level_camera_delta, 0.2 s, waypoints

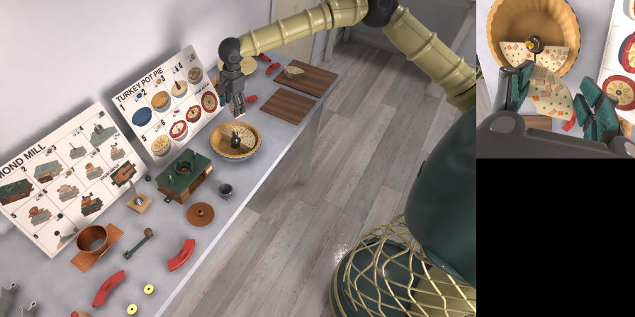R -23 809 970, 0 100 0, -65 0 76, 71. Base. Camera 1822, 0 75 66, 100 0 0

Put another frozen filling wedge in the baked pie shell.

R483499472500491500495
